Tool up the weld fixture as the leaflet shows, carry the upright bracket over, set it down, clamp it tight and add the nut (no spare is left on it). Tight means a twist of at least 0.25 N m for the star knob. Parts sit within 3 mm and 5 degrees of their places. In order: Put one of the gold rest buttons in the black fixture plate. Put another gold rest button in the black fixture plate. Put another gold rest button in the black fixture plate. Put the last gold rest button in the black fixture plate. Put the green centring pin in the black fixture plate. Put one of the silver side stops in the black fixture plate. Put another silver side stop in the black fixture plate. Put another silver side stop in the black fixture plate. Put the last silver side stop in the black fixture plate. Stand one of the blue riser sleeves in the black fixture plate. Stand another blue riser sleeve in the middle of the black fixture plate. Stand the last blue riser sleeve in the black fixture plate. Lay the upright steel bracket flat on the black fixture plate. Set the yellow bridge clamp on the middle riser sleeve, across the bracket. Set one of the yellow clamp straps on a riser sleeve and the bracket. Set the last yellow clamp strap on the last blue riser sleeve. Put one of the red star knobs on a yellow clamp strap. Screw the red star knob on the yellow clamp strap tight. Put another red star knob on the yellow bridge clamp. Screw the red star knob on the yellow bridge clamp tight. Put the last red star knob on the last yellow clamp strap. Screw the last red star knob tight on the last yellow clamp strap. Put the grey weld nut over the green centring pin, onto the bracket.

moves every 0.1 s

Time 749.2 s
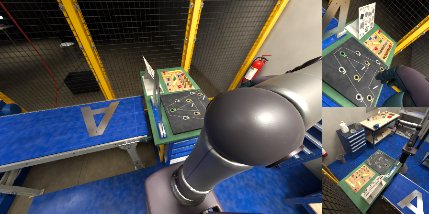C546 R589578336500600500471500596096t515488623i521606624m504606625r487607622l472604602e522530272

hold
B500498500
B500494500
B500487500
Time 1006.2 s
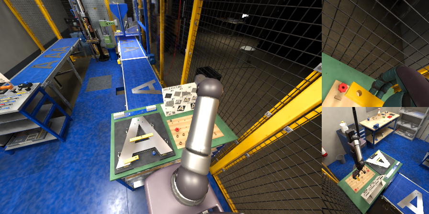C546 R591656424500600500599500512020t514530624i523565625m506565625r490543556l478542551e543569338

R500473498e500474501
R499478499e500476503
R499485499e500484503
R499492499
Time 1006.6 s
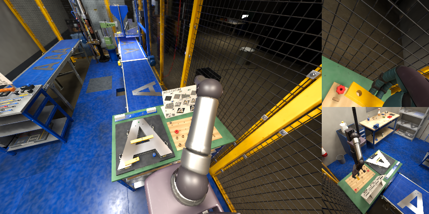C546 R591657424500600500599500512020t514530624i523565625m506565625r490543556l478542551e543569339

hold
hold
hold
R488500489500496499500
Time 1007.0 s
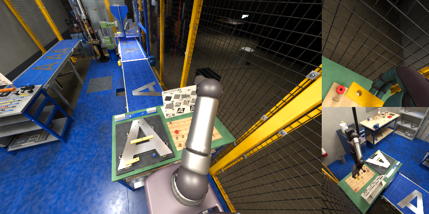C546 R591657424500600500599500512020t514530624i523565625m506565625r490543556l478542551e543569339

R476503479499491498500
R462507467499486497500
R453510459498483496500
R447512454498480496500e467466476
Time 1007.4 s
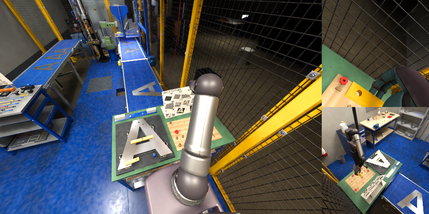C546 R579660414504600499596496527020t514530624i523565625m506565625r490543556l478542551e538560334

R445513453497479496500
R445513452497479496500
R445514452497479496500
R446515452498478497500
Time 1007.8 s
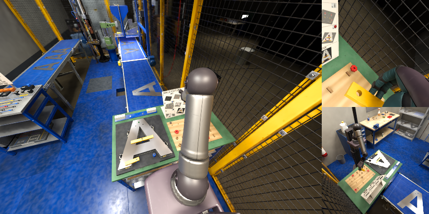C546 R564665401509600498588493547020t514530624i523565625m506565625r490543556l478542551e527551326

R446516452498477497500
R447517453498477498500
R448518453497476499500
R449519454497476500500
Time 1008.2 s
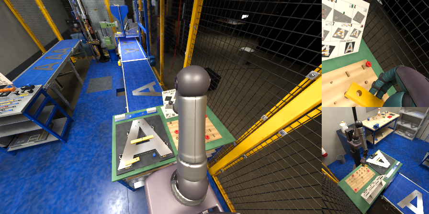C546 R544671384513599499570492571020t514530624i523564625m506565625r490543556l478542551e518546320

R451520455497476501500
R453521456498475501500
R455521458498475502500
R457521459498475503500
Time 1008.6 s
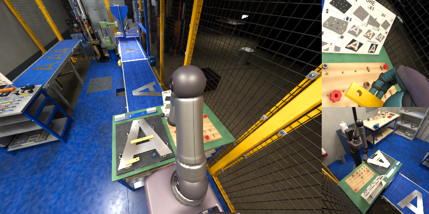C546 R529678371512599500548494587020t514530624i523564625m506565625r490543556l478542551e514545317

R459521461497476504500
R460522462497476504500
R461522463497475504500
R462521464497475504500
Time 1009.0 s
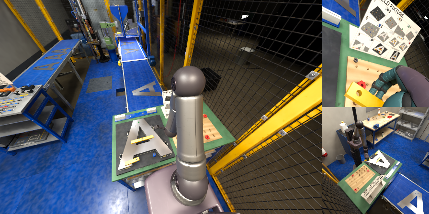C546 R516686359509600499523499597020t514530624i523564625m506565625r490543556l478542551e515547321

R462521464497475505500
R461521464497476505500
R461522463498476505500
R462522463498476505500e498530531
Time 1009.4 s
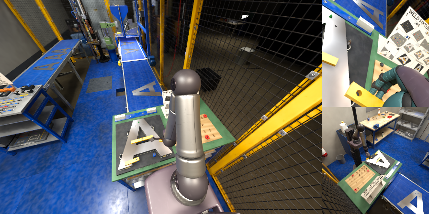C546 R503693347504600498495502600020t514530624i523564625m506565625r490543556l478542551e516553329

R462523464498476505500e496534532
R464527466497477504500t504529489m500484493e492541533
R468532469497479504500
R478535478498485503500
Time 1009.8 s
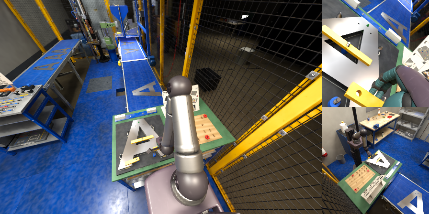C546 R492701337501600496472504596020t514529624i523564625m506565625r490543556l478542551e513566340

R487533486
R495523493
hold
hold
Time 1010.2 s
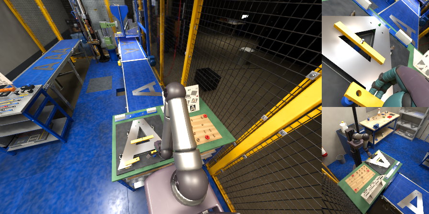C546 R488710334500600495465505594020t514529624i523564625m506564625r490543556l478542551e510578347

hold
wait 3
R502499500
R502499501
hold
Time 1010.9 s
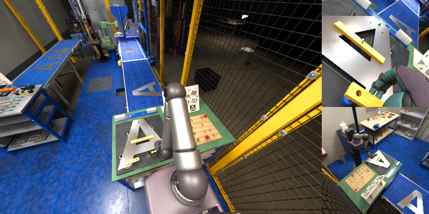C546 R489710334500600495466505594020t514529624i523564625m506564625r490543556l478542551e511578348

hold
hold
R501504499
R501510499500502500500
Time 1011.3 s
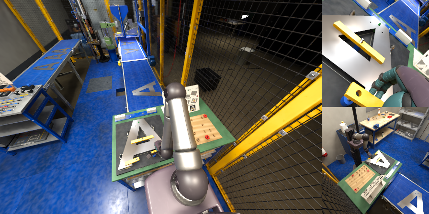C546 R489711334500600495466505594020t514529624i523564625m506564625r490543556l478542551e511579348

R500514499
R500514499
R501510499
R501505499
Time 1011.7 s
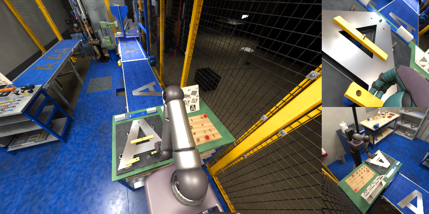C546 R489716334500600495467505594020t514529624i523564625m506564625r490543556l478542551e510584350

hold
hold
hold
R501503499
R501508499
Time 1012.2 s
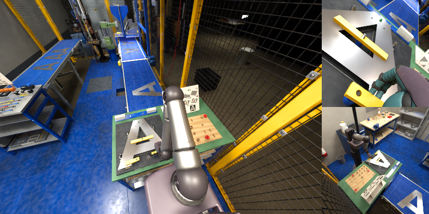C546 R489716334500600495467505594020t514529624i523564625m506564625r490543556l478542551e509586351

R501511499
R501511500
R501507500
hold
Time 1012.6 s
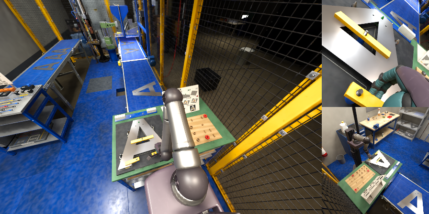C546 R489720334500600495467505594020t514529624i523564625m506564625r490543556l478542551e509590352

hold
hold
R501501499t502515496i499492498m499492497
Rt500501500i500500501m500499500
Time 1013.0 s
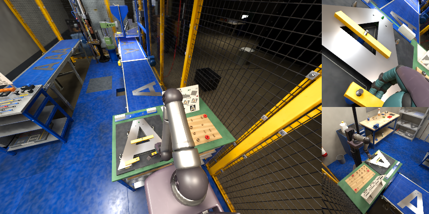C546 R489720335500600495467504594021t514529624i523564625m506564625r490543556l478542551e509590352

Rt500498500i500502500m500502500
Rt500497499i500504499m500505500
Rt500495499i500506499m500506500r500499502l500499501
Rt501496500i500506500m500507501r500498506l501497503
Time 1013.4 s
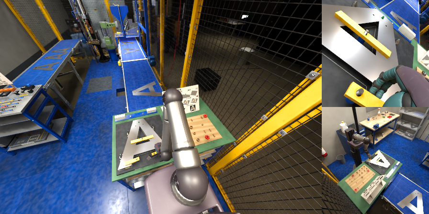C546 R489720335500600495467505594026t514525624i523567624m506566624r490543556l478542551e509590352

Rt501498501i500502501m500507502r500499505l500499504
Rm500506502r500499503l500499503
R500493500t500496500i500505501m500511502r500500502l500501504
R500480500t500496500i500506500m501512502r500500502
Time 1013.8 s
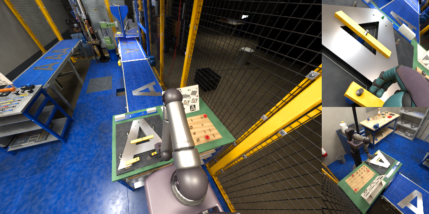C546 R489720335500600495467505594036t515522624i524571625m506573625r490541561l478540556e509590352

R502465501t500491500i500513500m501516501r500500502
R506452504501501500500i500508500m500505500r500500502l500500501
R515454515501503500500i500504500m500499499r500500502
R528468531501506500500r500500502l500499501
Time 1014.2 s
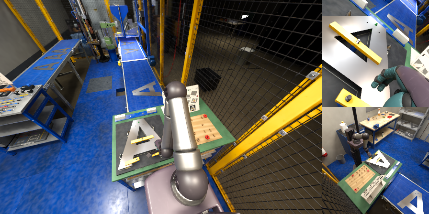C546 R490707336500600496468504595055t515513624i524582625m507584626r490541564l478540558e512573345

R540482545501509500500t500499500i500499500r500500502l501499502
R547491553501510500500
R549494555501510500500e542485488
R549495555502511499500e539490489
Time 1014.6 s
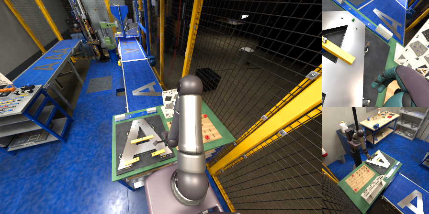C546 R503703352499600497478503597054t515513624i524581625m507582625r490541566l479539560e525564339

R549495555502511499500e534493491
R549496556502511499500e529496493
R549498556502510500500e526501496
R549502555502510500500e523507501
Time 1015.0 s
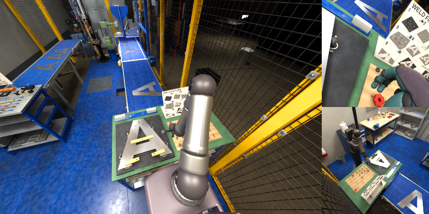C546 R519701371500600499490501599054t515512624i524581625m507582625r490541566l479539560e535563337

R544512549502510500500e521517509
R535526540501508500500e518530518
R524536527501506500500e514538523
R514539515e510539522
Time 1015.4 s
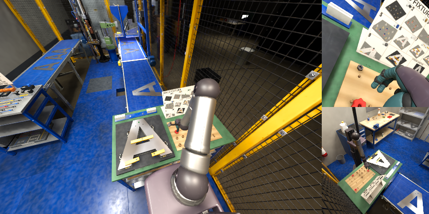C546 R531708385499600499499501600054t515512624i524581625m507582625r490541566l479539560e542571341

R506532506e505531517
R502519501e502519510
Re500509505
hold
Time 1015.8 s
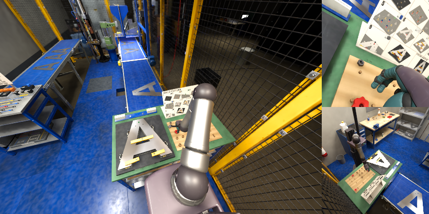C546 R533716387499600500501500600054t515512624i524581625m507582625r490541566l479539560e543578345

hold
R500500499
R500502499
R500512499
R499523499
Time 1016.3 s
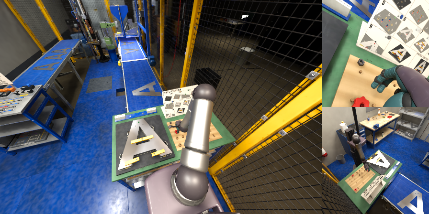C546 R533718387500600500501500600054t515512624i524581625m507582625r490541566l479539560e543580346

R499530499
R499530500
R500521499
hold
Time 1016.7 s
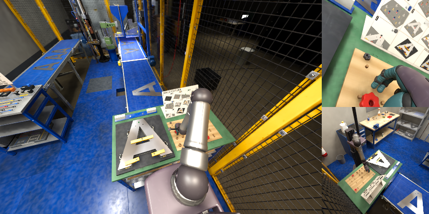C546 R532727387500600500501500600054t515512624i524581625m507582625r490541566l479539560e544588349

R500503499
Rt500506500i500494500m500494500
Rt500512500i500488500m500488500
Ri500488500m500488500
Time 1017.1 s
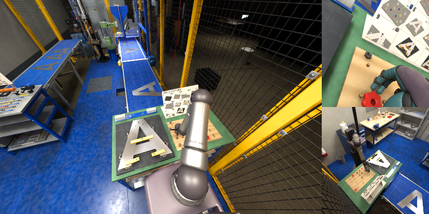C546 R532728387500600500501500600043t515518625i524575626m507576625r490541566l479539560e544589350

Ri500496500
Rt501510498i499496499m499497499r500500499l500500499
Rt503527492i499489497m499490496r500500497l500500497
Rt504540484i498481494m499483492
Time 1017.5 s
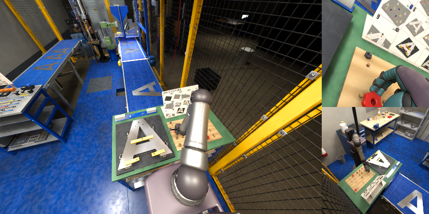C546 R532728387500600500501500600035t515522624i524572626m506572625r490541565l479539559e544589350

Ri498479493m499481492r500500497l501500497
Rt504539484i497476493m499478492r500500497l501501498
Ri497477493l501501498
Rt503533488i498481495m500482494r499500497l500500498
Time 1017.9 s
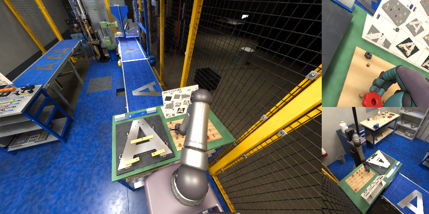C546 R532728387500600500501500600033t515523624i523571625m505571625r491541561l479540555e544589350

Rt502529491i499484496m501485495l500500498
Rt502528491i499485496m501486495r500500497l500500498
Ri498485496r500501497l500501498
Rt502527491i497486496m499486495l500501498
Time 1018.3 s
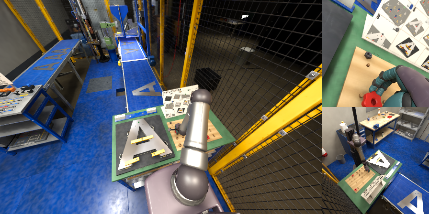C546 R532728387500600500501500600034t515523624i525571625m507572625r490541558l479541553e544589350

Rt502526492
Rt503528491r500501499l500501499
Rt503529491i498485496m500485495
R499499498t503530491r500502499
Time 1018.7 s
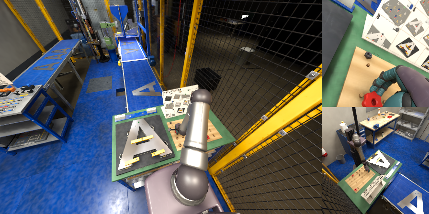C546 R532728387500600500501500600034t514522624i523571625m506571625r490542556l478542551e544589350

hold
hold
R500500499t503530490
hold
hold
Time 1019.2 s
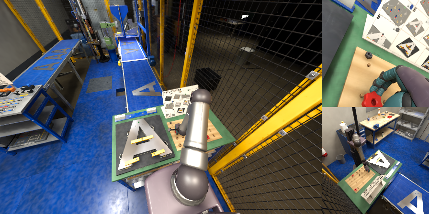C546 R532728387500600500501500600034t514522624i523571625m506571625r490543556l478542551e544590350

R500488499
R500476499
R500459499
R498447498
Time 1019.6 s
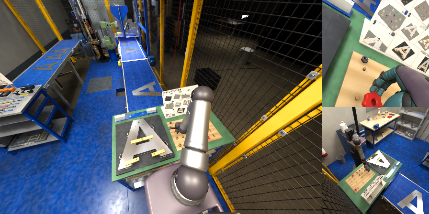C546 R532720387500600500501500600034t514522624i523571625m506571625r490543556l478542551e543584348

R489441496498498500500
R477444492496496501500
R460458487493494503500t504534488i498482495m499483493
R447474482491493504500t504532489i498483496m499484494
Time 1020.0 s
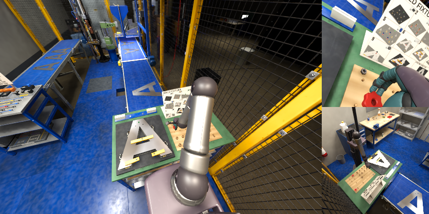C546 R524703384498600496497504600034t514522624i523571625m506571625r490543556l478542551e538567339

R438488478490491504500t503530490i499485496m500485494
R435495476490489504500m500485495
R436497472491485504500
R439497468494482503500
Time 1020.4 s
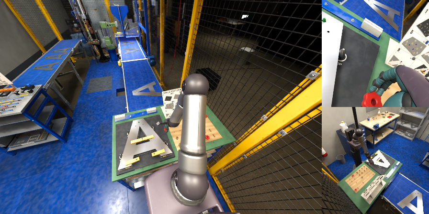C546 R503701376495599484483515597034t514522624i524570625m507571625r490543556l478542551e528562337

R446497465497479503500
R454498464499477502500
R461498464501476502500
R465499464503476502500
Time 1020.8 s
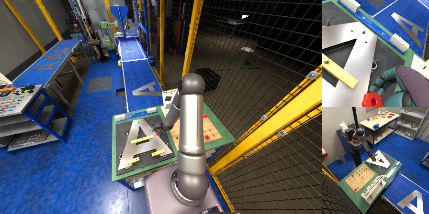C546 R489701366497598482462515591034t514522624i524570625m507571625r490543556l478542551e524561337

R467499464504476502500
R468498464504476502500
R468498464504476502500
R469498464504476502500e495505504
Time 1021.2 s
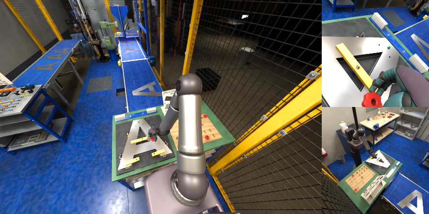C546 R477701353500599487435510576034t514522624i524570625m507571625r490543556l478542551e522562338

R469498464504476502500e493506504
R469498464504476502500e490505504
R469498465503476502500e486505503
R469499464503476502500e482505502
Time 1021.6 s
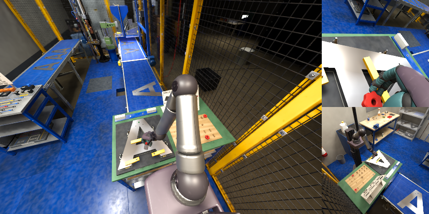C546 R467700342501600491417506556034t514522624i524570625m507571625r490543556l478542551e518563339

R469499464503476502500e480505501
R469498464504476502500t504530491i497485496e478505500
R469498465504476502500
R469499465504476502500
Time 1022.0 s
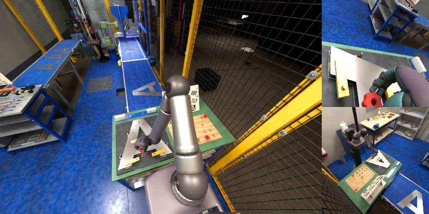C546 R456700331501600496405502531034t515522624i523570625m506571625r490543556l478542551e511564339

R470505466504477502500
R473512468503479502500
R481521476502485501500
R489526486501491501500
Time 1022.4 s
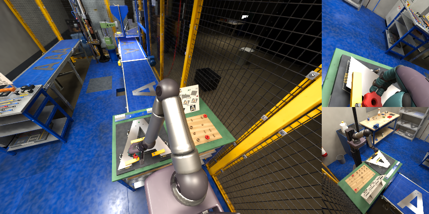C546 R448703323500600500401500511034t515522624i523570625m506571625r490543556l478542551e502569340

R496521493
hold
hold
hold
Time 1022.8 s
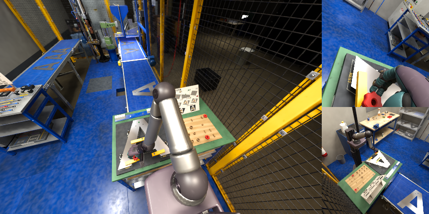C546 R447709321500600500400500508034t515522624i523570625m506571625r490543556l478542551e498575342

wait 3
R502499500
hold
R502499500
hold
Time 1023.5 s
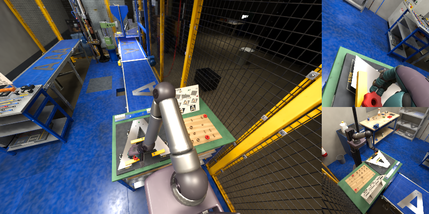C546 R447709321500600500400500508034t515522624i523570625m506571625r490543556l478542551e498575343

hold
R501499498500481500500
R501499497500465500500
R502499501501465500500t503532489i499484495m500484494
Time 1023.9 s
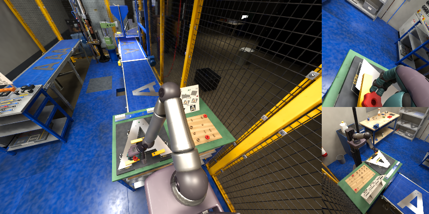C546 R447709320500600499401500486034t515522624i523570625m506571625r490543556l478542551e505577346

R503499504t504536487i498482495m499482493
R502499504t504540484i498480494m499481492
Rt504539484
Rt503531489i498484495m500485494
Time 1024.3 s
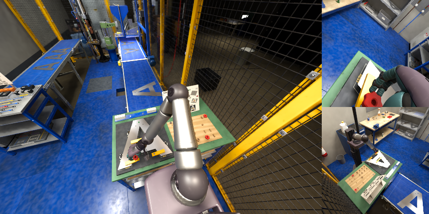C546 R447708321500600500404500473033t515523624i524570625m506571625r490543556l478542551e515581349

Rt503529491i498485496m500485495
R502501499
R502506499m500486495
R502510499
